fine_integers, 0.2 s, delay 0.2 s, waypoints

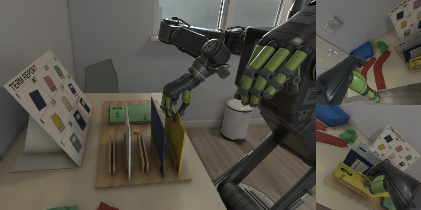R 461 20 150, 1 0 -100, 98 -22 1, 2, tips 15 37 124, 24 54 126, 7 54 125, -10 40 66, -21 39 59. L 443 299 341, 0 0 -100, -100 0 0, 96, tips 15 12 123, 21 -106 124, 4 -106 125, -13 -107 122, -28 -104 102. Base. Camera 760 540 466, -38 -82 -43, -92 39 6
46081,2003,14964,24499,19566,142,195,1503,3710,12449,2384,5396,12576,663,5415,12503,-975,4030,6597,-2112,3918,5937,44289,29873,34116,22197,-22187,-5,9600,1502,1197,12309,2111,-10565,12424,400,-10618,12530,-1255,-10692,12154,-2815,-10436,10223,0,0,0

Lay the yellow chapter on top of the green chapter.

46055,2037,17452,24609,19531,92,0,1703,5610,11749,2184,4696,12176,563,4615,12103,-975,4030,6312,-2109,3918,5652,44258,29817,34165,22207,-22201,-2,9600,1500,1196,12309,2112,-10564,12424,400,-10618,12530,-1256,-10692,12154,-2815,-10435,10223,-44,-10,-2
